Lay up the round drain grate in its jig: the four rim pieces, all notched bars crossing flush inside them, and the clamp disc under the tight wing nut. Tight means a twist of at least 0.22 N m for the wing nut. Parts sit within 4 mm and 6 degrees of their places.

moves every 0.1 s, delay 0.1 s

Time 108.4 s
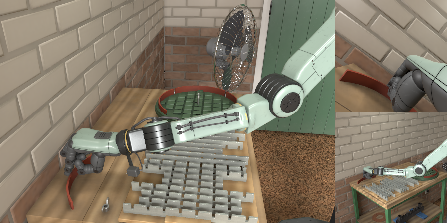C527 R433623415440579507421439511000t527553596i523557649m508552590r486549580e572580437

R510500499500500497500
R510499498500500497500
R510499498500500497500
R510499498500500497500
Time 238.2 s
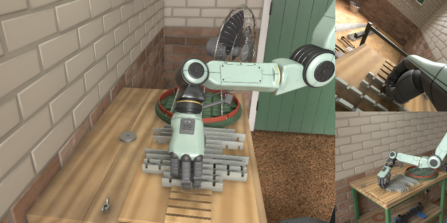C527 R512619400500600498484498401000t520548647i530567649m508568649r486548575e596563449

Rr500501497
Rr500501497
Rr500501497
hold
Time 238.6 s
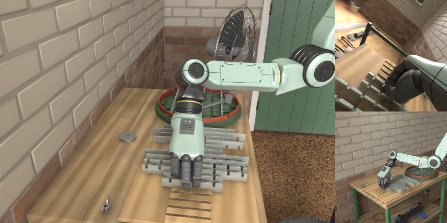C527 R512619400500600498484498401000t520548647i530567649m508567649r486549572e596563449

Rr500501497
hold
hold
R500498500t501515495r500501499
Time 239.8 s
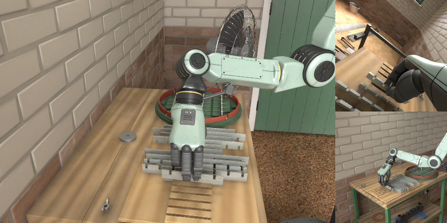C527 R512613401499600498484498401000t520548648i530567650m508567649r486551567e596563449

R497485526500509500500
R495491536500514500500
R496495540499516500500
R496496539499516500500
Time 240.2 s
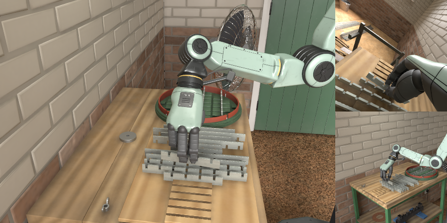C527 R511607409499600498474498403000t520548648i530567650m508567649r486551567e599564453

R497497538500516500500
R496498538500517500500
R495499538500517501500
R494499539500516501500
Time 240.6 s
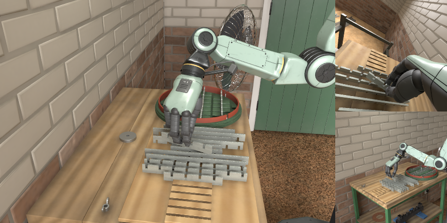C527 R509605429499600496448496415000t520548648i530567650m508567649r486551567e605567459

R493500540500516500500
R492500540500516500500
R493499540501516501500
R494498540501517501500
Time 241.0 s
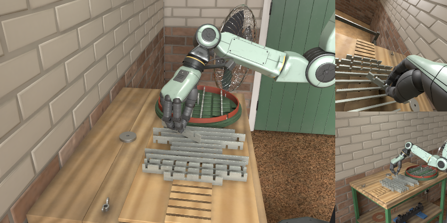C527 R506605446497600496429495430000t520548648i530567650m508567649r486551567e609568462

R493498541500517501500
R493499543500516501500
R492501543500516501500
R491501542501516500500
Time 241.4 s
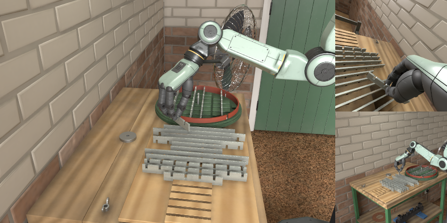C527 R503604465495600496413494450000t520548648i530567650m508567649r486551567e610568466

R490500541501517500500t500515494i499491497
R489499541501517501500
R489500541501516501500
R488500542501516501500
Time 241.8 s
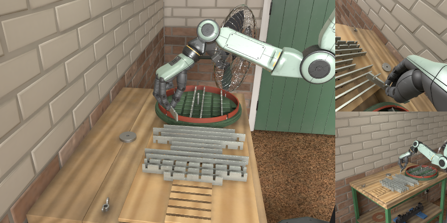C527 R499605484494600498404494474000t519548648i530567650m508567649r486551567e609568469

R489499544501516501500
R492499545501515501500
R496500545501513501500
R500502542501511501500
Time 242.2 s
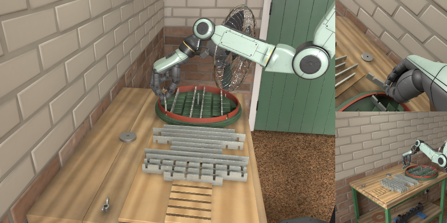C527 R495605501493600499400493495000t519548648i530567650m508567649r486551567e605566474

R503502539501509501500
R505503534500507500500
R504505525500504500500
R503507515501502500500
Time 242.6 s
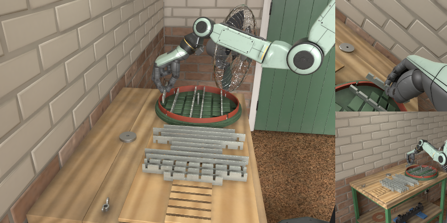C527 R496606519492600500401492511000t519548647i530567650m508567649r486551567e604564479

R501508506
R501508502
R501505500
hold
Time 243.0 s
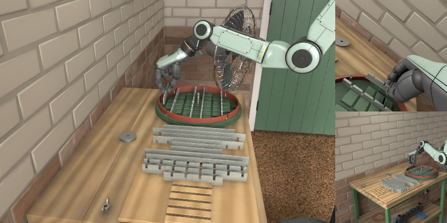C527 R497609525492600501401492514000t519548647i530567650m508567649r486551567e604564480

hold
hold
R500500500500501500500
hold
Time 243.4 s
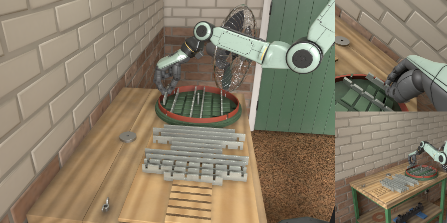C527 R497610525492600501401492514000t519548647i530567650m508567649r486551567e604564480

R500501500500501501500
hold
R501501500499501501500
R501501500499501501500
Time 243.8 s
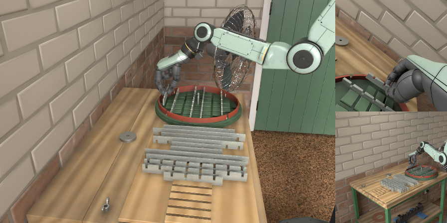C527 R497611525491600501402491515000t519548647i530567650m508567649r486551567e604564480

R501501500500501501500
R500501500500501501500
hold
hold
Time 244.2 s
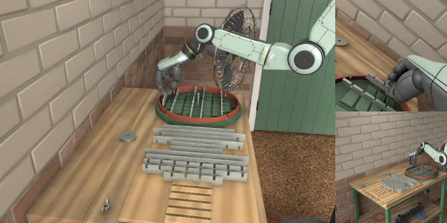C527 R497612525490599500402490517000t519548647i530567650m508567649r486551567e605565480

R500500500
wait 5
R500500499
R500501499
R500502500
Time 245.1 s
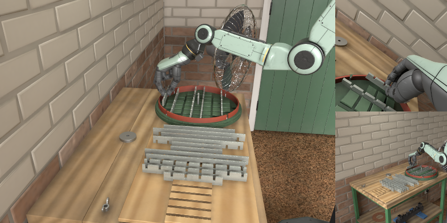C527 R497612525490599500402490517000t519548647i530567650m508567649r486551567e605565480

R500503500
R500504500
R500505500
R500504500
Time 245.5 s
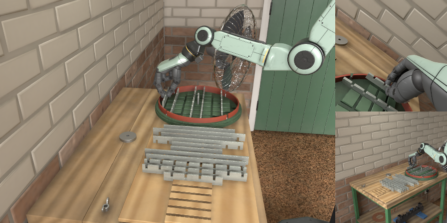C527 R497613525490599500402490517000t519548647i530567650m508567649r486551567e605565480

R500503500
R501502500
R501502500
hold
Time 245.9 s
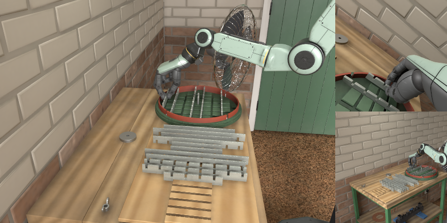C527 R497615525490599500402490517000t519548647i530567650m508567649r486551567e605565479

hold
R500500500
hold
hold
hold
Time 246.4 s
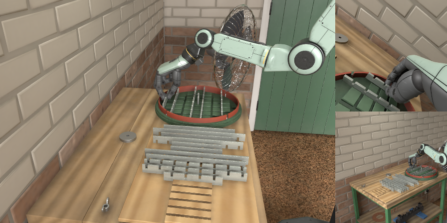C527 R497616525490599500402490517000t519548647i530567650m508567649r486551567e605565479

R500500500
R500501499
R499501499
R499501500
R500501500
R501502500
